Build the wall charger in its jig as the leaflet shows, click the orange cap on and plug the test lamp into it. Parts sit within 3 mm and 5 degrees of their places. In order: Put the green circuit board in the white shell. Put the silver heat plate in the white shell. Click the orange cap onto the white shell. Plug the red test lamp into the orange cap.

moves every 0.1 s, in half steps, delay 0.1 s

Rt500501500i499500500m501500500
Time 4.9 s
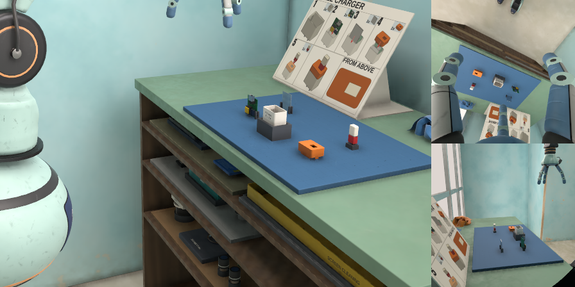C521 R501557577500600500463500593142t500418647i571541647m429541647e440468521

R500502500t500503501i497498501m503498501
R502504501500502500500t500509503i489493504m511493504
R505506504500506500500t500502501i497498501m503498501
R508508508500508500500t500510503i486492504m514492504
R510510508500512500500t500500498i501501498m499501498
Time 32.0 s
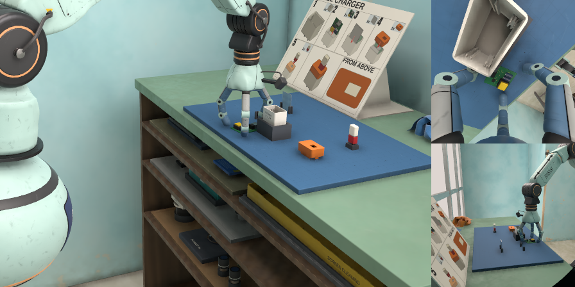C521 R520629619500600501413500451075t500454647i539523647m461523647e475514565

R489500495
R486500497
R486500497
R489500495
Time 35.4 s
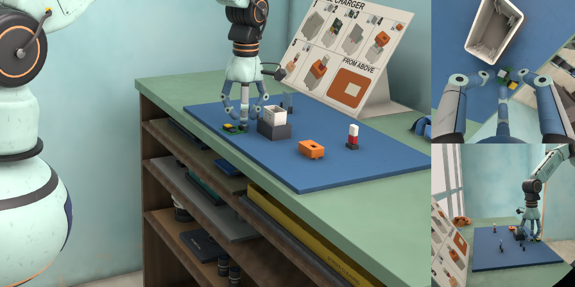C521 R521625620500600500413500451024t500477645i516509644m484509644e474513565

Rt500499502i504502503m496503503
Rt500502499i497498499m503498499
R501502503t500499502i503502502m497502502
Rt500503499i495498498m505497498
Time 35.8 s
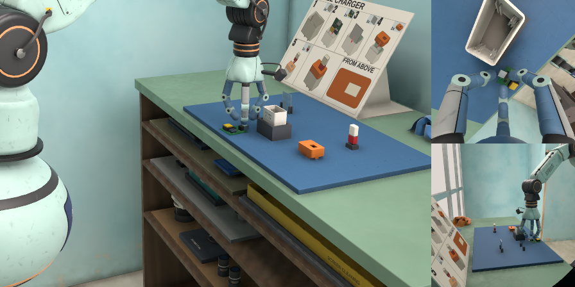C521 R521625620500600500413500451025t500478645i517510645m483510645e475513565

R500500500t500497501i502502501m497501501
Rt500499500i503501501m497501501
Rt500499501i504502502
hold
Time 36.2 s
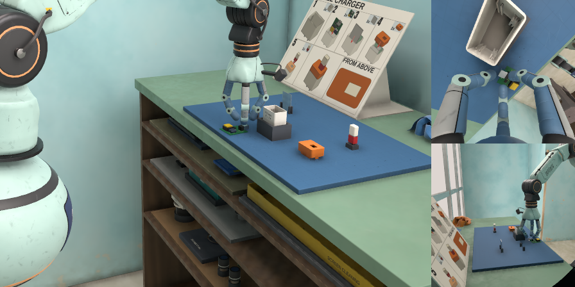C521 R521625620500600500413500451028t500477646i518511646m481510646e475513565

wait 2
R500502500i499499500m501500500
Rt500504499i494497498m505497498
R501504498499498502500t500501500i499500500m500501500
R502506496498498504500t500505498i494497497m506497498
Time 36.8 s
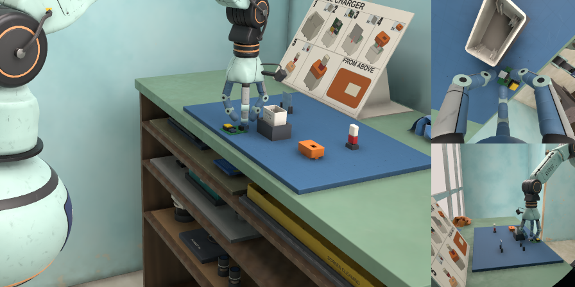C521 R521625620500600500413500451025t500479646i517510646m482510646e475514565

R503508497t500499501i502501501m499501501
R503510497498498504500t500499501
R501510498
R501512498499498502500
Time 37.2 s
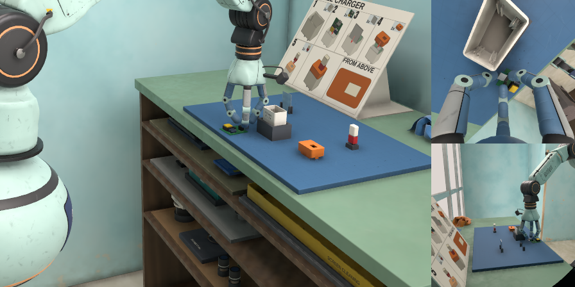C521 R521627619497600498414497450025t500479647i517510646m482510646e476516566

R500510500498498504500
R500510500
R500508500
R500506500
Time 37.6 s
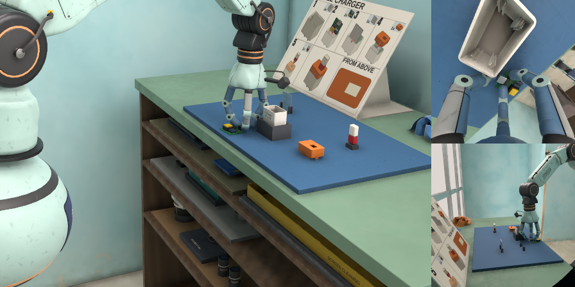C521 R521629619496600498414495449026t500479647i518511647m482511646e477518566

hold
Rm499500501
hold
Rm499500502
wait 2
Rm498500502
R501504498
R501502498
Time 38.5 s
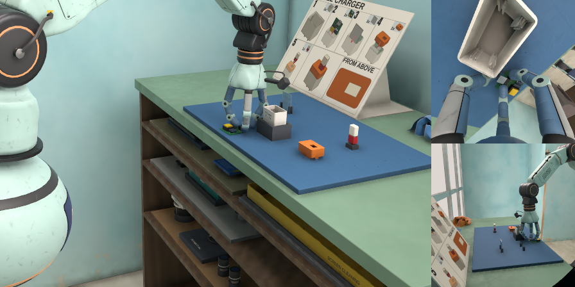C521 R521629619495600498414495449026t500479647i518511647m482510647e477518566

hold
R500502500t500506500i496497500m505497500
hold
Rt500506500i495497500m506497499
Rt500506500i495497500m506497499
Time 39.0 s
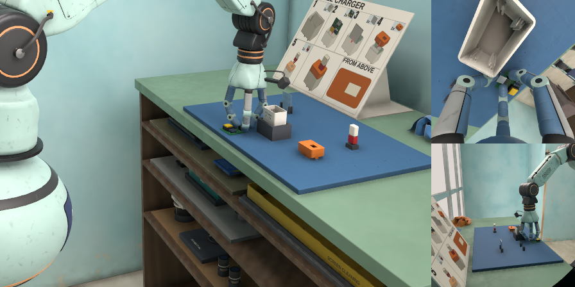C521 R521629619496600498414495449018t500484647i515509647m485508647e477518566

Rt500506500i497499500m502499500
Rt500504498i495498497m505497497
Rt500507495i490495494m510494494
R500502500499500502500t500509494i487492492m515491491
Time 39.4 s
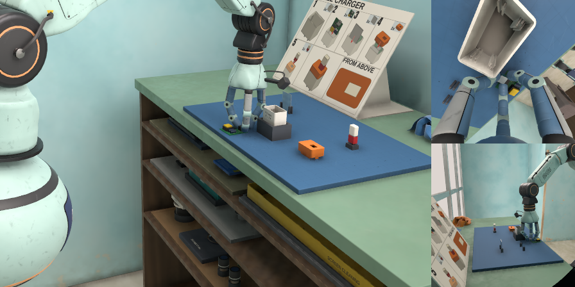C521 R521629619496600498414495449014t500486647i514508647m487508647e477518566

Rt500506496i491495495m510494495
Rt500506497m509495495
Ri491497496m509496496
hold
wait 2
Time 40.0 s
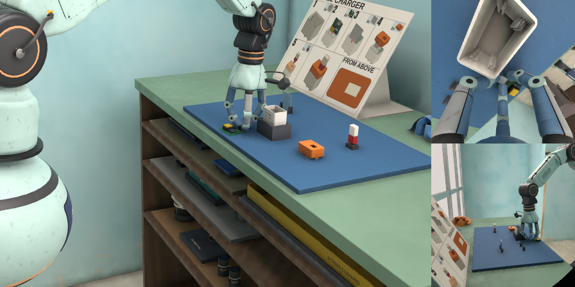C521 R521629619495600497414494449013t500486646i514507646m487507647e477518566

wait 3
R500498500
R502496501
R502496501
R502496501
R500494500
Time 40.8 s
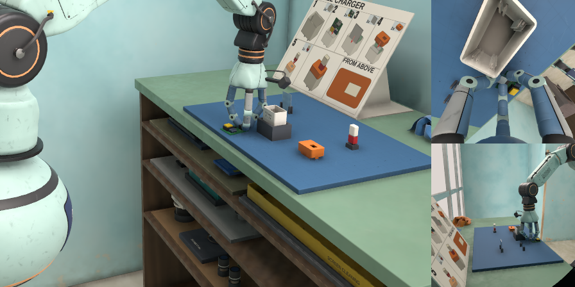C521 R522628619495600497414494449013t500487646i514507646m487507647e477518566

R498494499i490498496m511496495
R498494499
R498494499
R500494500
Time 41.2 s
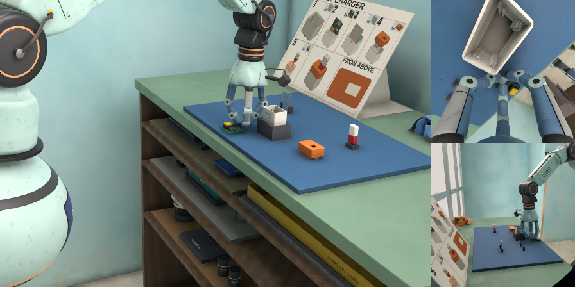C521 R521627619495600497414494449013t500487646i513508646m487507647e477517566

hold
hold
R500498500
hold
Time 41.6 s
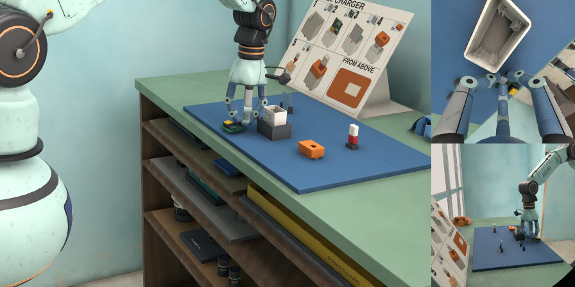C521 R521626619495600497414494449013t500487646i513508646m487507647e477517566

hold
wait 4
Rt500505498i491496495m512497494
hold
hold
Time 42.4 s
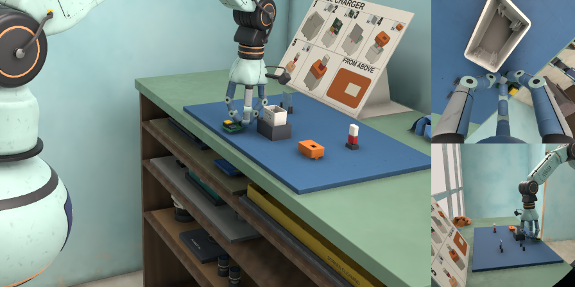C521 R521626619495600497414494449013t500487646i514508646m488508647e477517566

hold
Ri489496495m510495495
hold
hold
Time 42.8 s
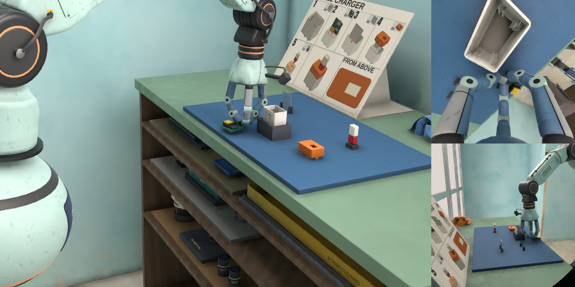C521 R521626619495600497414494449013t500487646i514508646m488508646e477517566

hold
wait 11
Rm509494495
hold
hold
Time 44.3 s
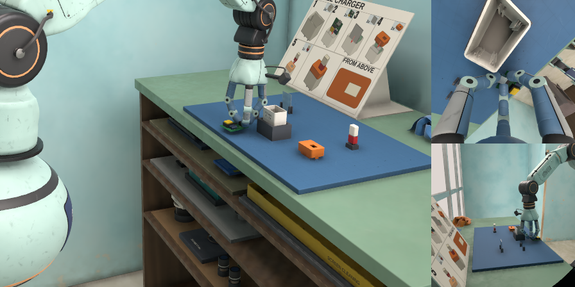C521 R521626619495600497414494449013t500487646i514508646m488508646e477517566

hold
hold
hold
Rm510496495
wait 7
Rm511497495
hold
hold
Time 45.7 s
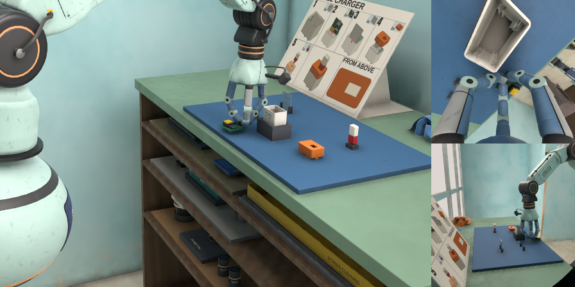C521 R521626619495600497414494449013t500487646i513508646m488508646e477517566

hold
hold
hold
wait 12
R500498500501500498500
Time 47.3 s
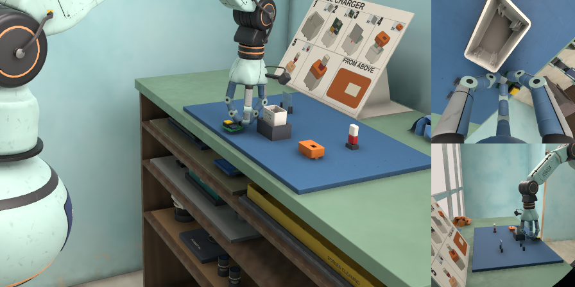C521 R521626619495600497414494449013t500487646i514508646m488508647e477517566

R500496500t500504498i490495495m510495495
R500496500501500498500
R500496500502500496500
R500494500503500497500
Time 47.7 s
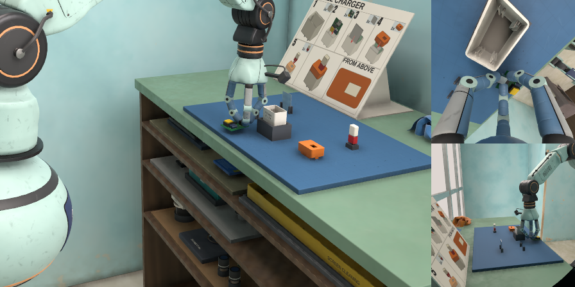C521 R522625620497600498414497449014t500486646i514508646m488508646e476515565

R498492499504500495500
R498490499502500494500
R498488499502500494500
R500488500503500493500
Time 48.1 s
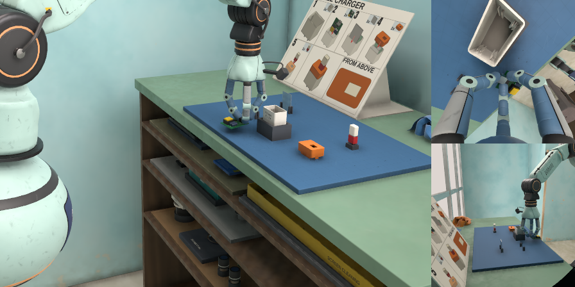C521 R521623619501600501414501449014t500486646i514508646m488508646e474512564

R500488500503500493500
R498486499505500493500
R498486499506500492500
R499486497506502492500
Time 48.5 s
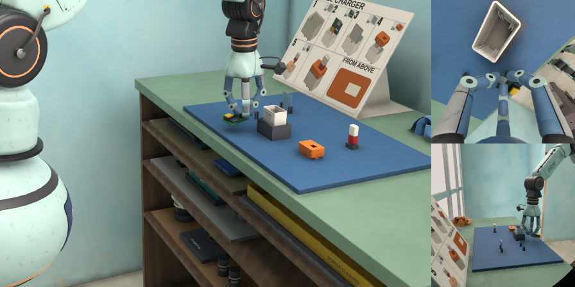C521 R521620619507600504414508449014t500486646i514508646m488508646e472507562

R499486497504502491500
R501484498505500489500
R501486498506500490500
R501484498506500490500
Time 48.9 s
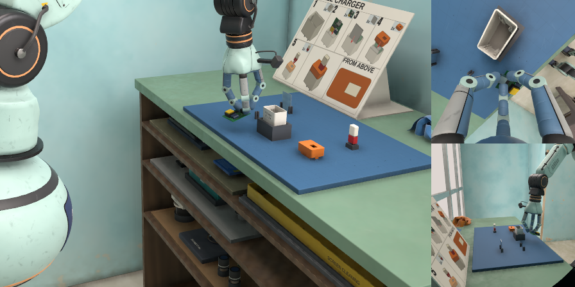C521 R522617619515599509415517450014t500486646i514508646m488508646e470502560

R501484498505502489500
R501484498505502487500
R502484496507500488500
R502482496507500488500i489496495m509495495
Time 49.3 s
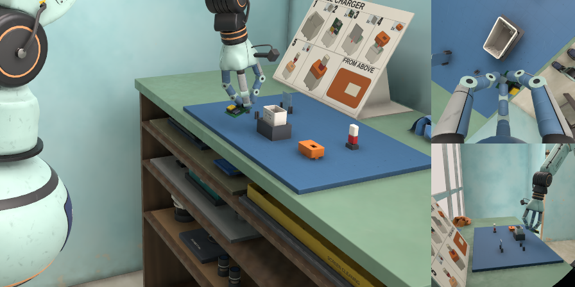C521 R522613619524596513417527452014t500486646i514508646m488508646e467497558

R502484494507502488500
R504486495508502486500
R504488495508502486500
R502488496508500486500
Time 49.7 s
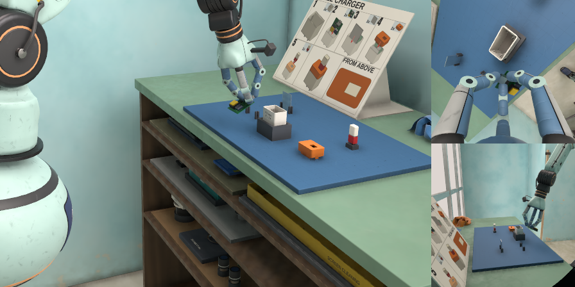C521 R523610618534592518419538455013t500486646i513508646m487507646e464493555

R502488496506500485500
R503486497506502485500
R503488497508502486500
R503488497508500486500
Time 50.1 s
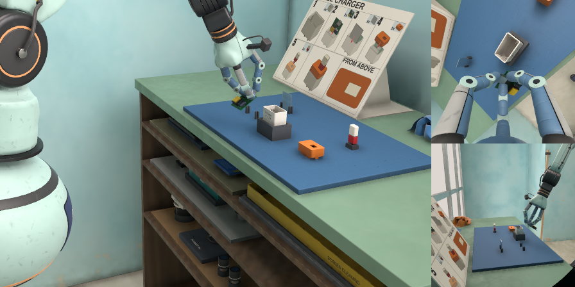C521 R524607617544587523424549458013t500486646i513508646m487507646e462490553

R504488495508500486500
R506488496509502484500
R506492496509502484500
R503494497508502486500
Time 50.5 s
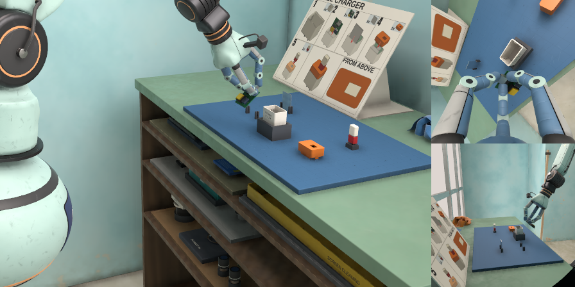C521 R525605616553580528430560461014t500486646i513508646m487507646e460489552

R506494496508502486500
R508492497509500484500
R507494494509500484500
R505496493509502484500i491495495m510496495
